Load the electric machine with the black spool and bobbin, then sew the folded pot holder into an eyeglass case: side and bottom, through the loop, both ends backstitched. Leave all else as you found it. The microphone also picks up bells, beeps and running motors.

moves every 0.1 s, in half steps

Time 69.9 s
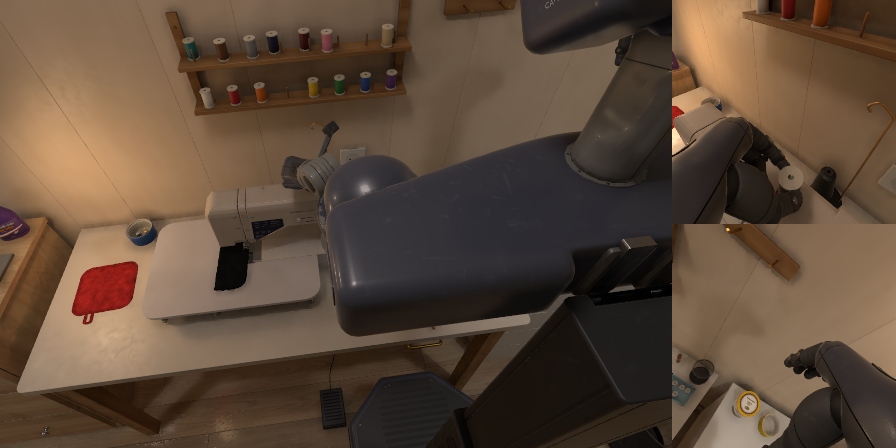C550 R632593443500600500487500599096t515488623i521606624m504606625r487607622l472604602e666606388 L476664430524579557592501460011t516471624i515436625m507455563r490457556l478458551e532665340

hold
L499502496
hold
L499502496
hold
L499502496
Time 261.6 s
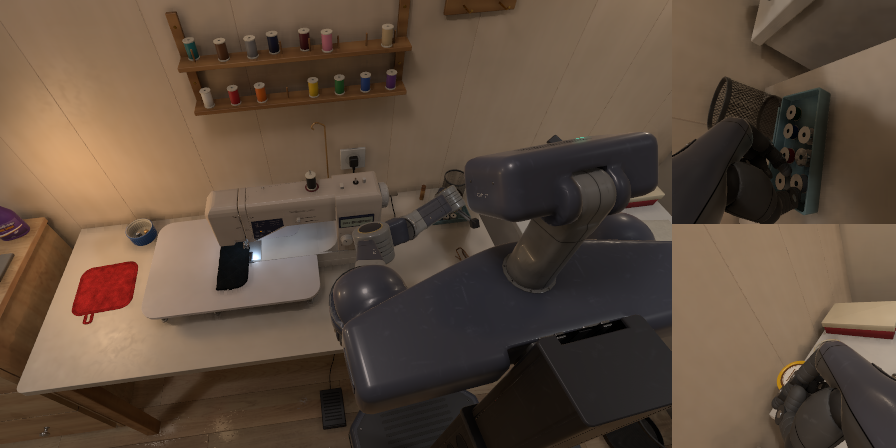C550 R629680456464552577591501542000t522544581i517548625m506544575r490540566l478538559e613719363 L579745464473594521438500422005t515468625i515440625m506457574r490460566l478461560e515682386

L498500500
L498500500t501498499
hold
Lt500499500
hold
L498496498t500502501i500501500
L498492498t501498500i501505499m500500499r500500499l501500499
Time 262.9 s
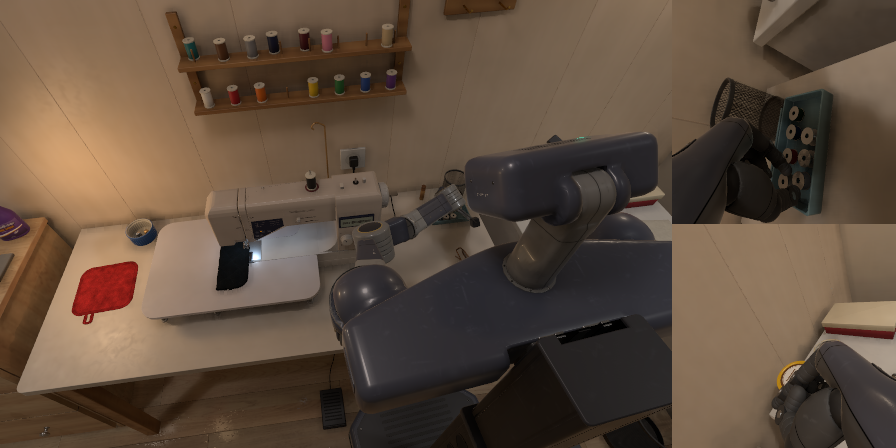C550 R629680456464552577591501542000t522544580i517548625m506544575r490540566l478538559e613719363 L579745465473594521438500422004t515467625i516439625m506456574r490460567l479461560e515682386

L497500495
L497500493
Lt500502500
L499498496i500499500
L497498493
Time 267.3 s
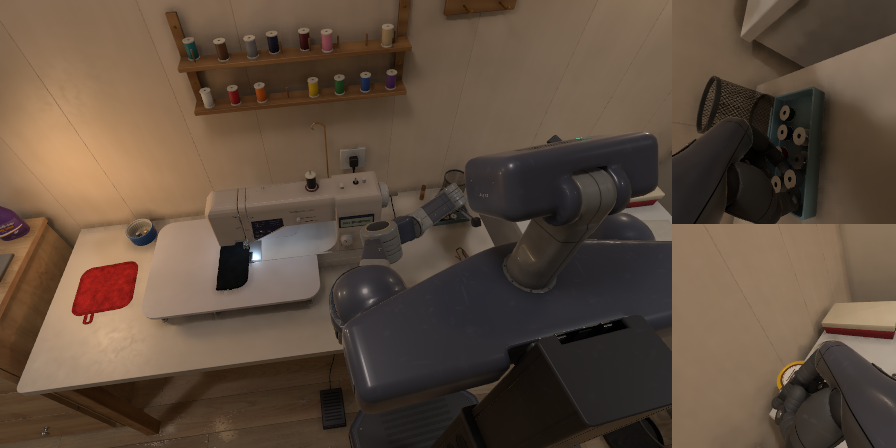C550 R629680456464552577591501542000t522544580i517548625m506544575r490540566l478538559e613719363 L580747464470594517438494422008t515469624i515436626m507456574r490460567l479461560e520681386

Lt500499500i500504499r500500499
Lt501494498i501508497m500501498r500500498l500500498
Lt501493498m500500497r500500497l500500497
Lt501492498i501508498m500500497r500500497
Lm500500497r500500497l501500497
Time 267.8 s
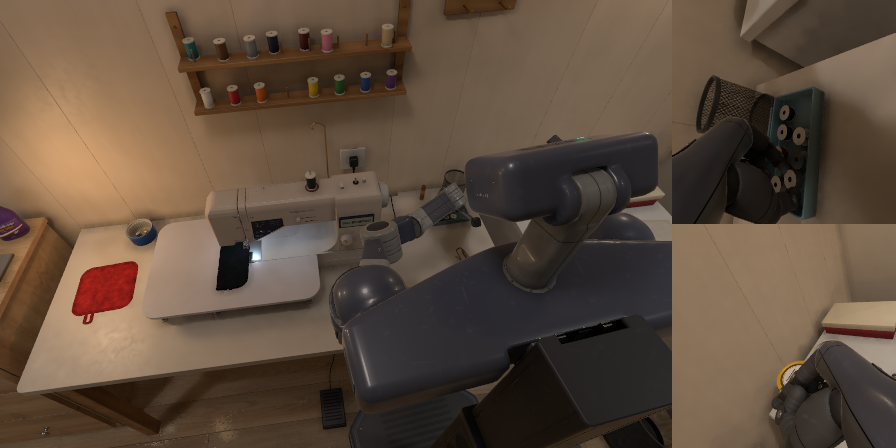C550 R629680456464552577591501542000t522544580i517548625m506544575r490540566l478538559e613719363 L580747464470594517438494422007t515468624i515438625m507456571r490460563l479461557e520681386

Lm500500497r500500497
Lm500500497r500500497l500499498
hold
Lm500500497r500499498l500499498
hold
Lm500500497r500499498l500499498
hold
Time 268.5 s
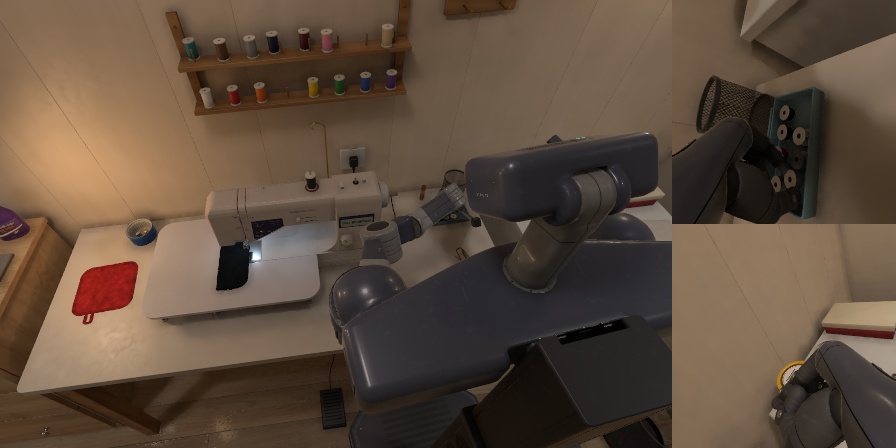C550 R629680456464552577591501542000t522544580i517548625m506544575r490540566l478538559e613719363 L580747464470594517438494422007t515468624i515438626m507456565r491459558l479459552e520681386

L497500497
Lr499499499
L497498497
L497494497
L497490497t501494498i501507498r500499500
L498486498t501496499i501505499m500500501r500500501l500500501
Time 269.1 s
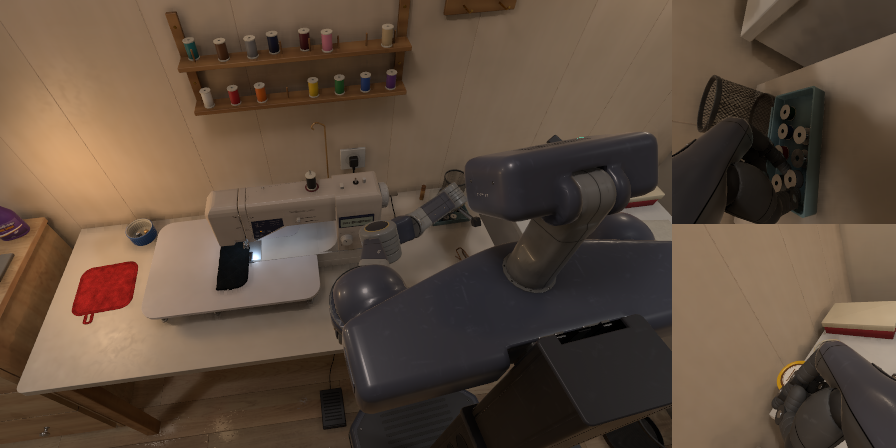C550 R629680457464552577591501542000t522544580i517548625m506544575r490540566l478538559e613719363 L579747464470594516438494422007t515468624i515438626m507456565r490458557l478459552e519681386

L498486498m500500502r500500502l500501502
L498486498t500495499
L500486498m500500502r500500502
L500484498
L499482494
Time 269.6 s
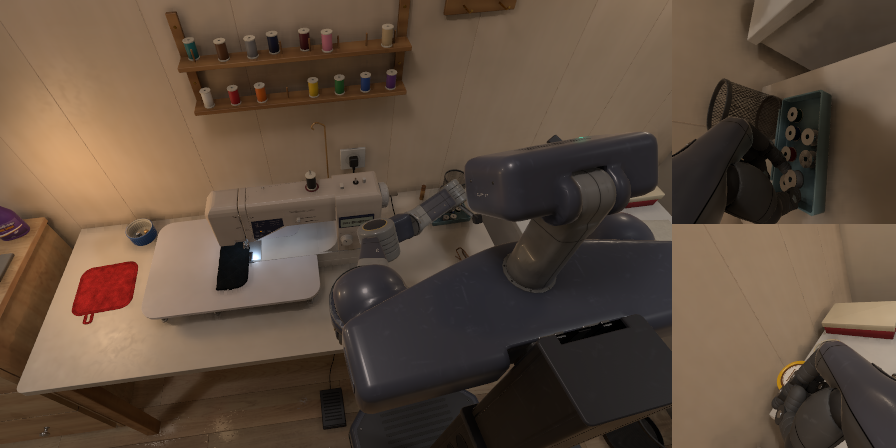C550 R629680456464552577591501542000t522544581i517548625m506544575r490540566l478538559e613719363 L580743464470594516438494422007t515468624i516437626m507456567r490458560l478460554e518680387

L496478491
L494476489
L494476489
L494476489500500502500
L496478489
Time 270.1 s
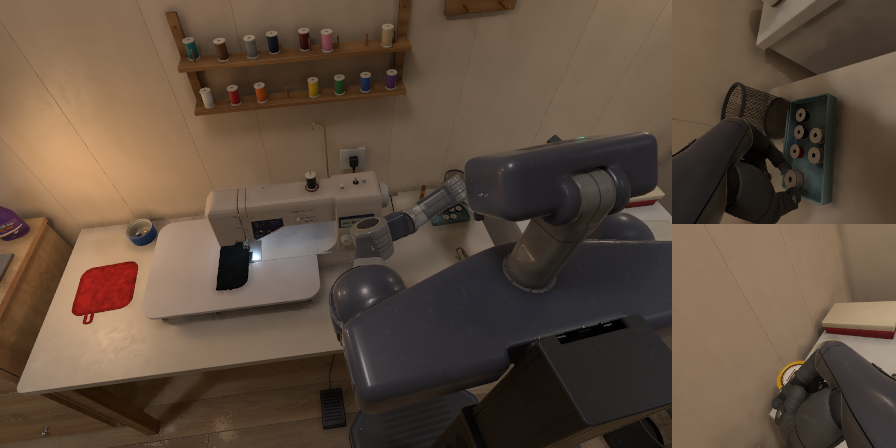C550 R629680456464552577591501542000t522544580i517548625m506544575r490540566l478538559e613719363 L579738462470594516438494422007t515468624i516437626m507456567r490458560l478460554e514680387

L498486491
hold
hold
hold
L500502502
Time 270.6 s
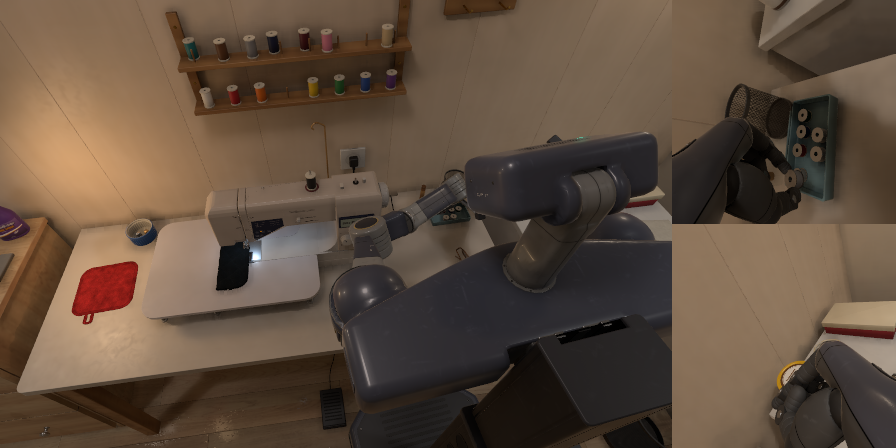C550 R629680456464552577591501542000t522544581i517548625m506544575r490540566l478538559e613719363 L578736461469594516438493422007t515468624i516437626m507456567r490458560l478460554e514680387

L501506506
L503510507
L505512507
L503514507
L501516506
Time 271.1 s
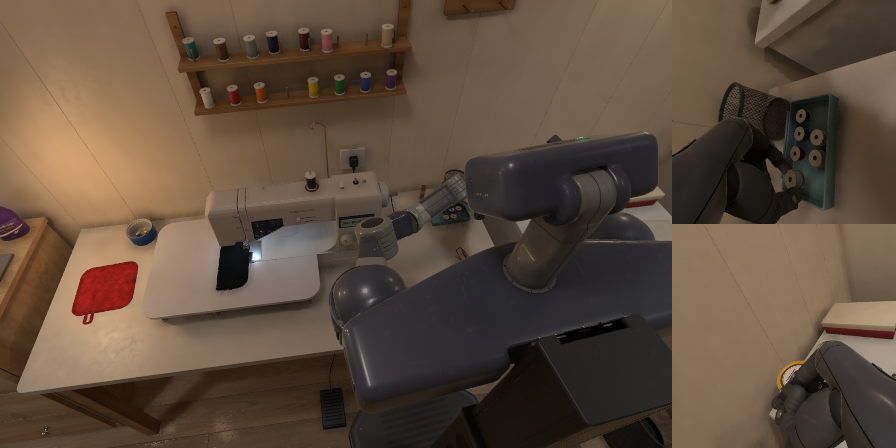C550 R629680456464552577591501542000t522544580i517548625m506544575r490540566l478538559e613719363 L579739464469594516438493422007t515468624i516437626m507456567r490458560l478460554e517679387

L502518502
L500518500
L498516500
L498514498
L498512498
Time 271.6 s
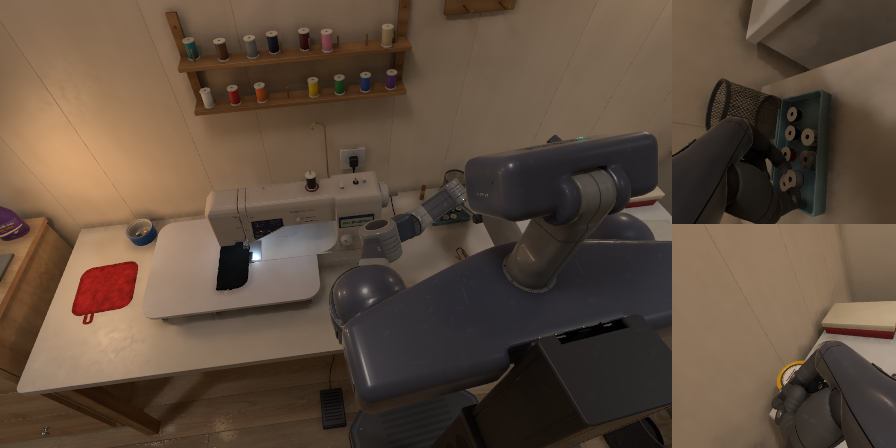C550 R629680456464552577591501542000t522544580i517548625m506544575r490540566l478538559e613719363 L580744464469594516438493422007t515468624i516437626m507456567r490458560l478460554e520680386

L498510498
Lt501495499l501500501
hold
hold
hold
hold
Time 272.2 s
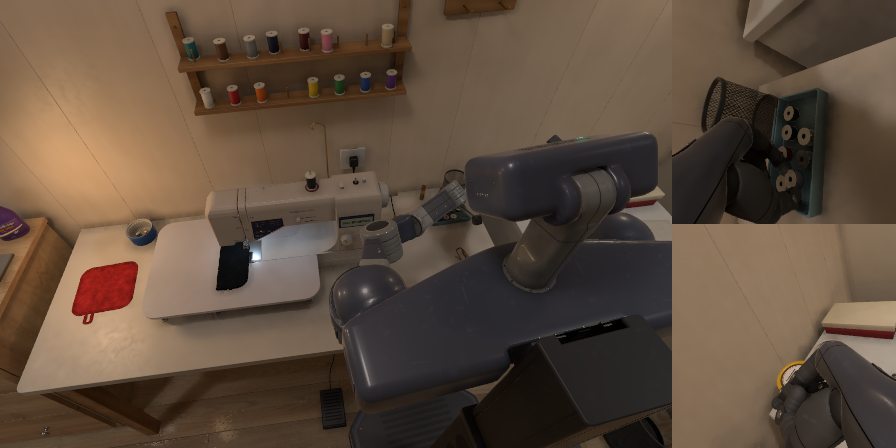C550 R629680456464552577591501542000t522544580i517548625m506544575r490540566l478538559e613719363 L580745464469594516438493422007t515468624i516437626m507456567r490458560l479460555e520681386

L500500498
L500502498
L498502498
L498502498
L498502498
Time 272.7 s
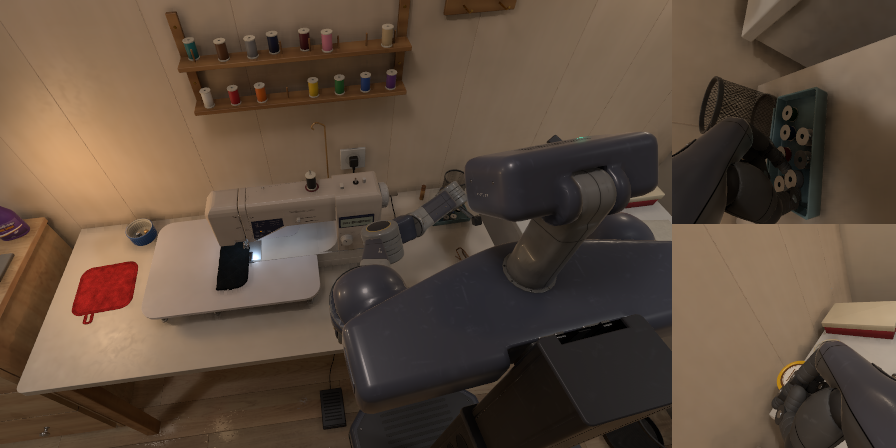C550 R629680456464552577591501542000t522544580i517548625m506544575r490540566l478538559e613719363 L580746465469594516438493422007t515468624i516437626m507456567r490458560l479460555e521681386

L499502496
L498502498
L498502498
L498502498
hold
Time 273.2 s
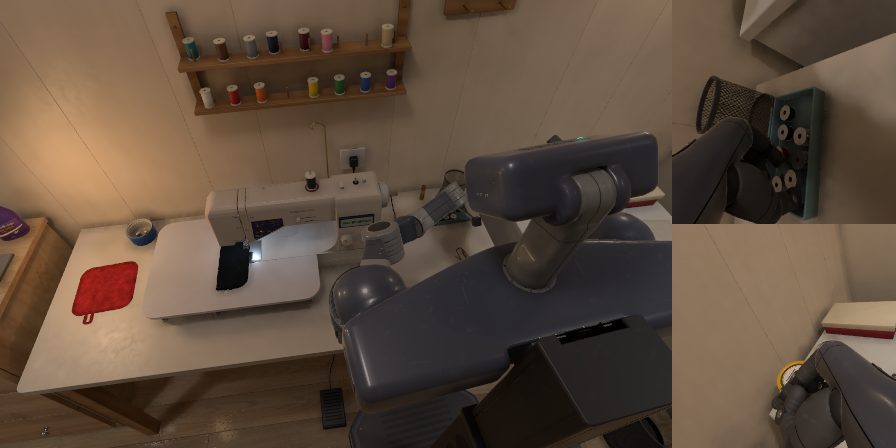C550 R629680456464552577591501542000t522544580i517548625m506544575r490540566l478538559e613719363 L580747465469594516438493422007t515469624i516438626m507456567r490458560l479460555e521681386

L498498498
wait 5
Lt501495499
Lt501498500i500502500
Lt500501500i500499500
Lt500502500i500498500
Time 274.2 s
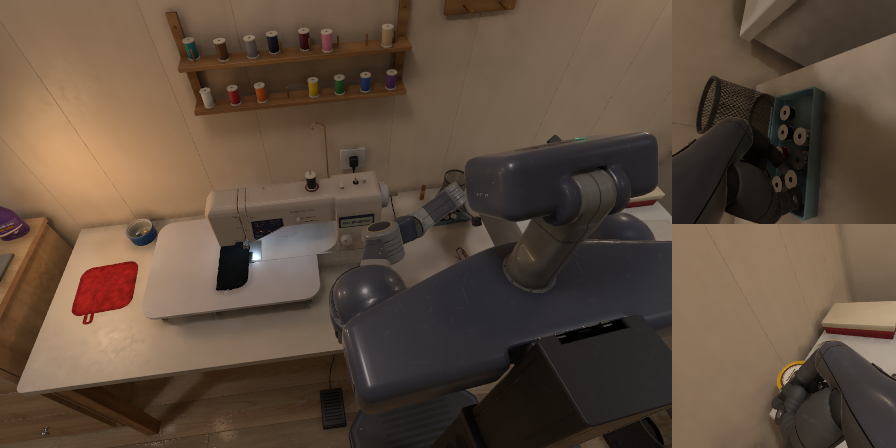C550 R629680456464552577591501542000t522544580i517548625m506544575r490540566l478538559e613719363 L580747465469594516438493422008t516469625i515437626m507456567r490458560l479460555e521681386

Lt500503500i500497500
Li500497500
hold
Li500497500
hold
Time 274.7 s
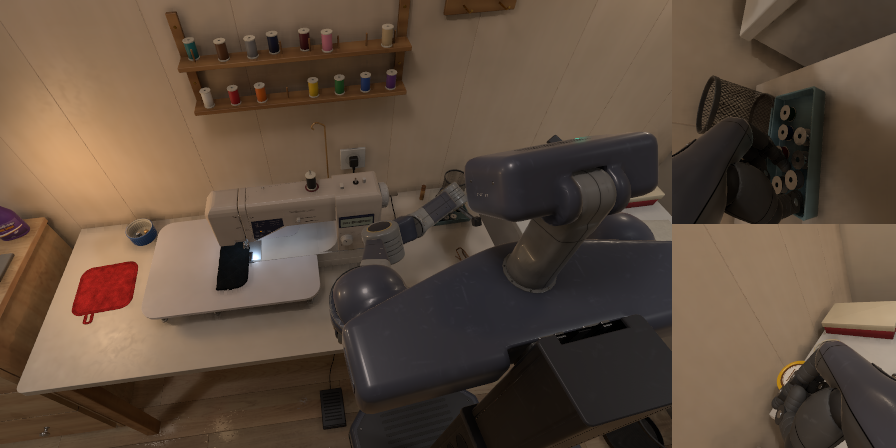C550 R629680456464552577591501542000t522544580i517548625m506544575r490540566l478538559e613719363 L580747465469594516438493422012t515472625i516434626m507456568r490458560l479460555e521681386

Li499498500
hold
hold
hold
L498496498
L498494498i501500500
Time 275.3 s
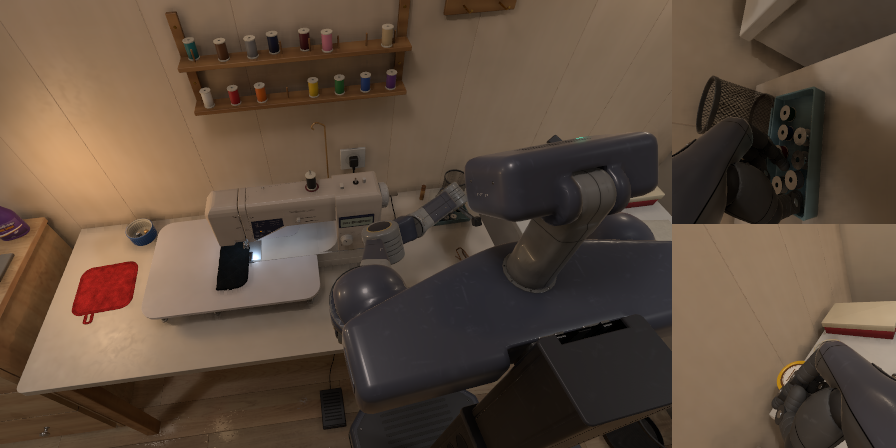C550 R629680456464552577591501542000t522544581i517548625m506544575r490540566l478538559e613719363 L580747465469594516438493422013t515472625i515432626m507456568r490458560l479460555e521681386

L498492498m500500502r500501501l500500501
L498492498i500501500r500501503l500500502
L498488498r500502503
L498484498m499500502r500501503l500500502
L498482498i500501500r500500502
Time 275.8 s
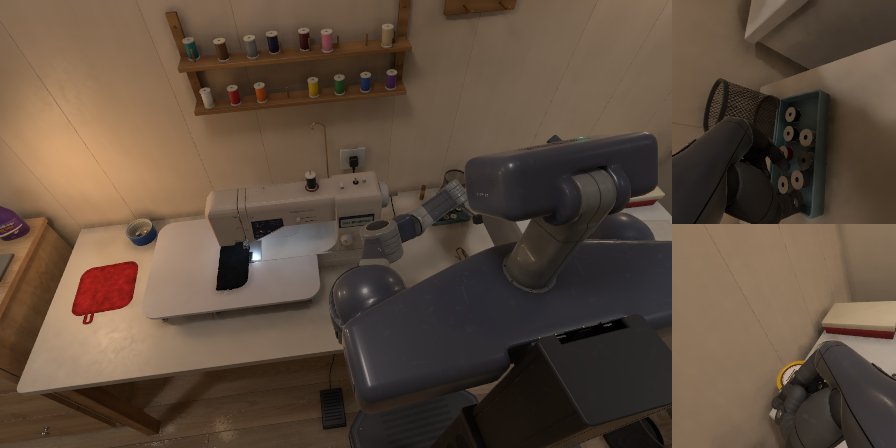C550 R629680456464552577591501542000t522544580i517548625m506544575r490540566l478538559e613719363 L580744464469594516438493422013t515472625i515433626m506456570r490460564l479460557e520681386

L498482500m500500502r500500502l500500502
L498482498m500500502
L499482496m500500502r500500501l500501502
L498478489m500500502
L500474484m500500502
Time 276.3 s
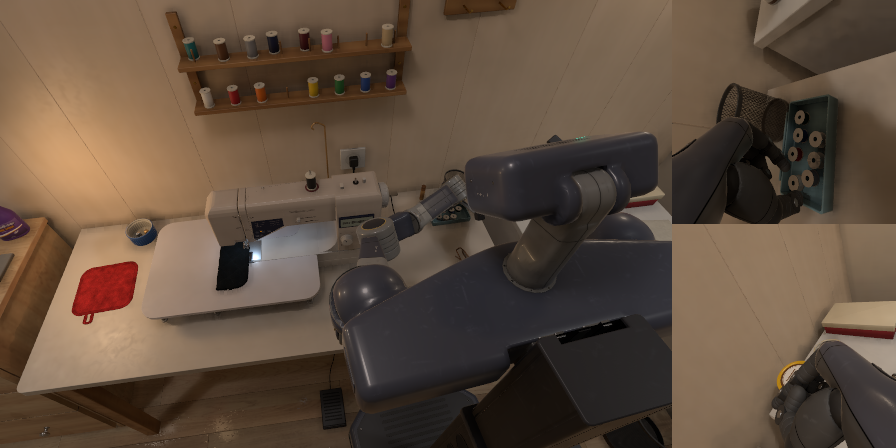C550 R629680456464552577591501542000t522544580i517548625m506544575r490540566l478538559e613719363 L580739463469594516438493422012t515472625i515434626m506456573r490460566l478461560e518680387

L500474482
L500472482
L500470482
L499472485
L498484489
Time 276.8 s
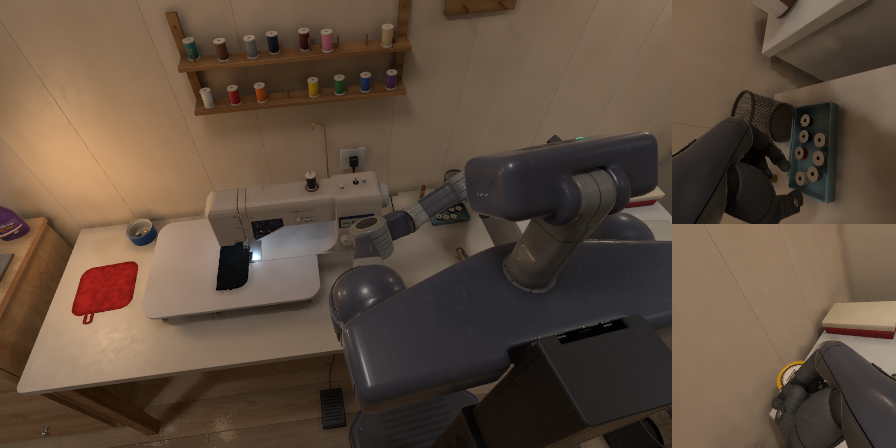C550 R629680456464552577591501542000t522544580i517548625m506544575r490540566l478538559e613719363 L580732459469594516438493422012t515472625i515434626m506456574r490460566l478461560e514680387

hold
L498498498
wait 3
E506499
E525496
E553491
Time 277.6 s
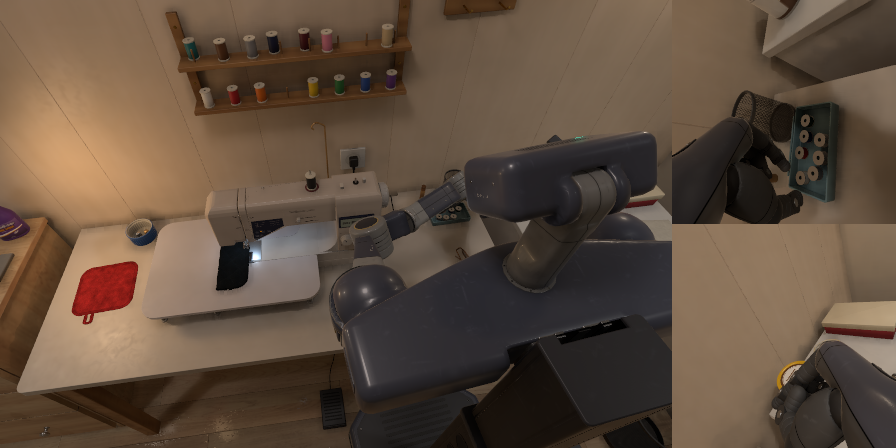C550 R629680456464552577591501542000t522544580i517548625m506544575r490540566l478538559e613719363 L580732459469594516438493422012t515472625i515434626m506456574r490460566l478461560e514679387

E585486
E613481
E635477
E649474
E655473
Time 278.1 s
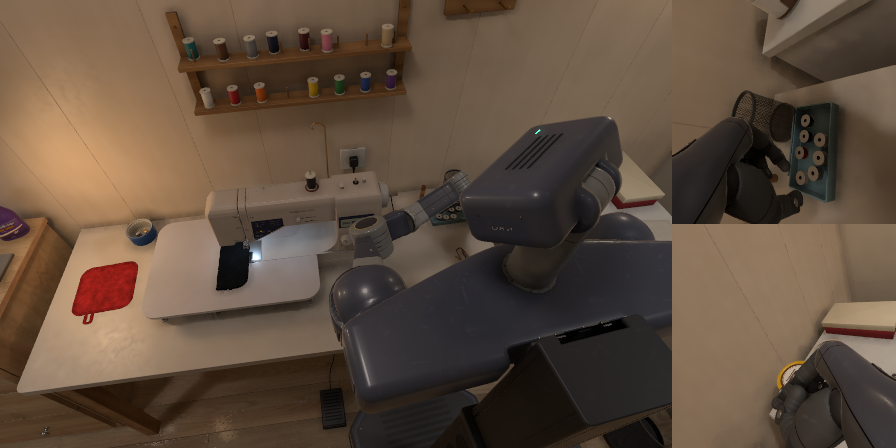C550 R629680456464552577591501542000t522544581i517548625m506544575r490540566l478538559e613719363 L580732459469594516438493422012t515472625i515434626m506456574r490460566l478461560e514679387

E651474
E638476
E616480
E587485
E553491
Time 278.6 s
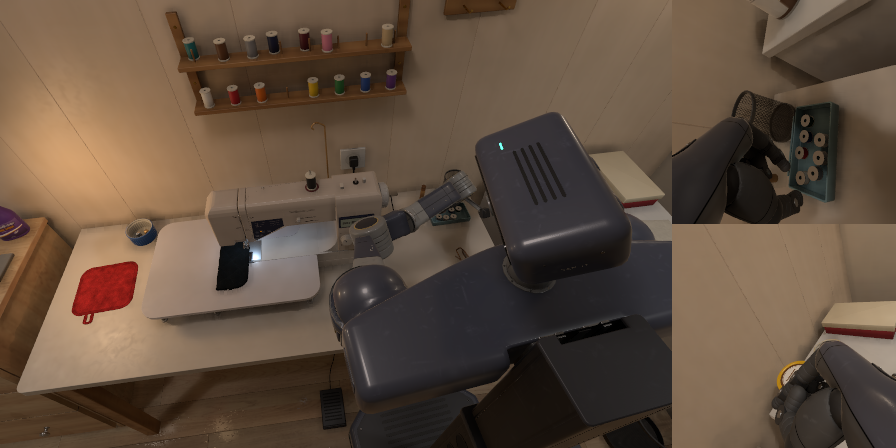C550 R629680456464552577591501542000t522544580i517548625m506544575r490540566l478538559e613719363 L580732459469594516438493422012t515472625i515434626m506456574r490460566l478461560e514679387

hold
hold
hold
hold
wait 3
E493500
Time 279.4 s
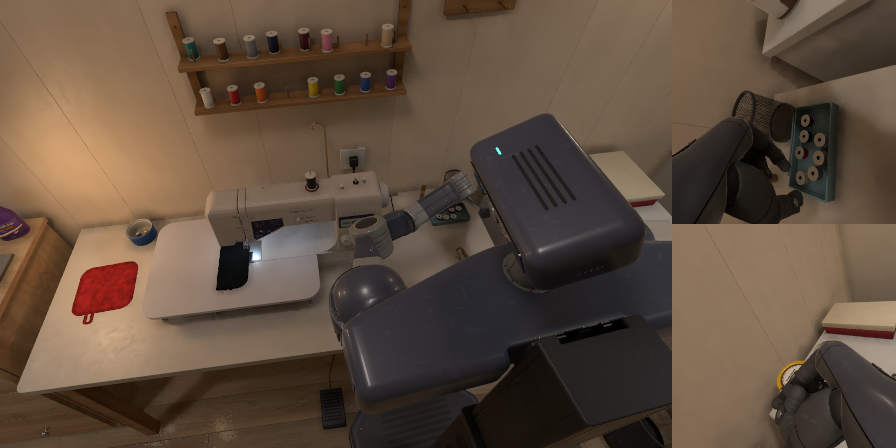C550 R629680456464552577591501542000t522544580i517548625m506544575r490540566l478538559e613719363 L580732459469594516438493422012t515472625i515434626m506456574r490460566l478461560e514679387

E477501
E456503
E432504
E408505
E386506
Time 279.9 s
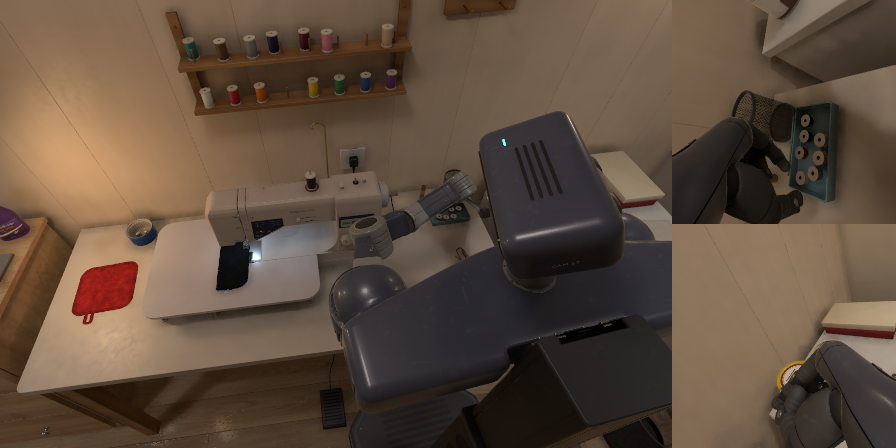C550 R629680456464552577591501542000t522544581i517548625m506544575r490540566l478538559e613719363 L580732459469594516438493422012t515472625i515434626m506456574r490460566l478461560e514679387

E367507
E351508
E338509
E328510
E323510
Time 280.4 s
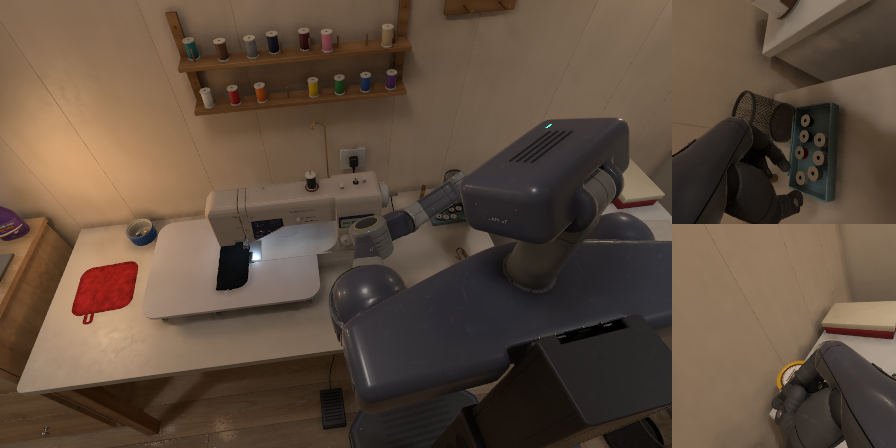C550 R629680456464552577591501542000t522544580i517548625m506544575r490540566l478538559e613719363 L580732459469594516438493422012t515472625i515434626m506456574r490460566l478461560e514679387

E321510
E323510
E329510
E340509
E354508
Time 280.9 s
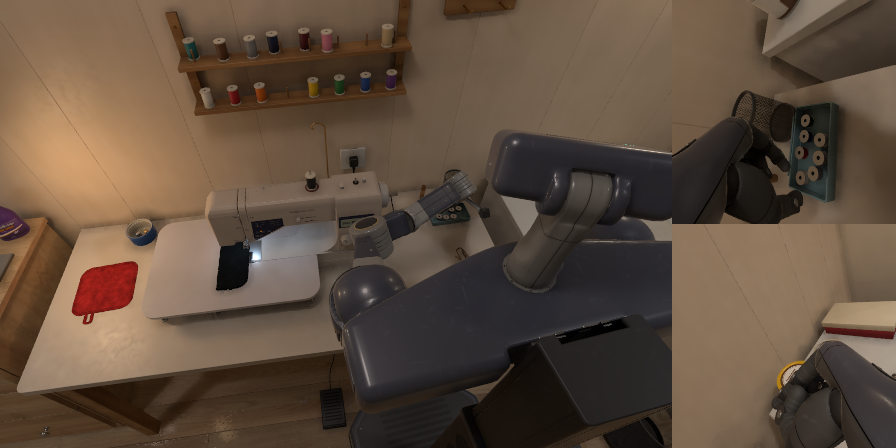C550 R629680456464552577591501542000t522544580i517548625m506544575r490540566l478538559e613719363 L580732459469594516438493422012t515472625i515434626m506456574r490460566l478461560e514679387

E370507
E390506
E412505
E437504
E462502
